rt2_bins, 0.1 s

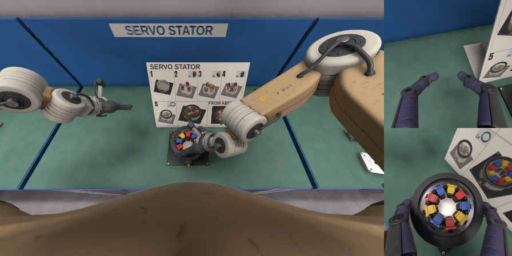R 306 15 90, 39 47 -79, 78 -63 1, 126, tips 0 -79 144, 0 76 145. L 446 299 148, 64 -12 -76, -17 -98 0, 38, tips 0 28 146, 0 -27 146. Base. Head 0 60. Camera 85 3 582, 50 0 -87, 0 -100 0

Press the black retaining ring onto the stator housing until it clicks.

0 128 128 128 128 128 128 3 128 128 128 128 128 128 128 128 128 128 128 128 179 128 128 128 128 128 128 128 128 128 128 128
